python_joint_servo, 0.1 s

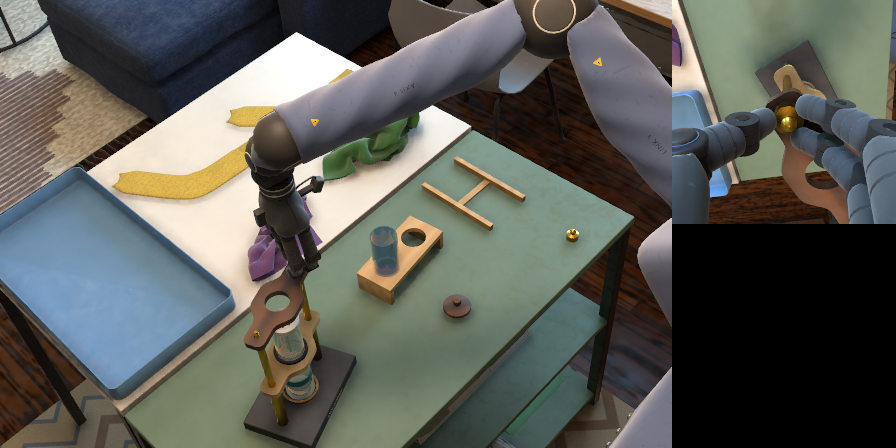R joints 127 -5 -124 83 -57 41 1, 768 192 336, 1 0 -100, -100 5 -1, 13, tips 0 -18 176, 15 19 177, -15 17 178. Torso joints 677. Camera -234 614 1576, 60 -31 -73, -56 -82 -11
arm.servo_j([2.218, -0.082, -2.164, 1.449, -0.997, 0.715, 0.023])
arm.gripper.move(0.013)
arm.move_thumb(0.000, -0.018, 0.176)
arm.move_index(0.015, 0.019, 0.177)
arm.move_middle(-0.015, 0.017, 0.178)
torso.move(0.677)

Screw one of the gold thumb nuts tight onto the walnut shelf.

arm.servo_j([2.212, -0.077, -2.151, 1.447, -1.015, 0.707, 0.084])
arm.gripper.move(0.000)
arm.move_thumb(0.000, 0.007, 0.164)
arm.move_index(0.015, 0.000, 0.170)
arm.move_middle(-0.015, -0.002, 0.170)
